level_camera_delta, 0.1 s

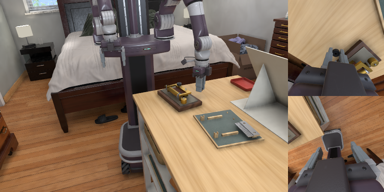R -180 320 1027, 0 100 0, -100 0 -4, 94. L 253 453 943, 0 100 0, -62 0 -79, 24. Base. Camera 505, -3 45 89, 100 7 0

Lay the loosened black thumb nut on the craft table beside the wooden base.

R500500500 L505510502500523500488 B500500500
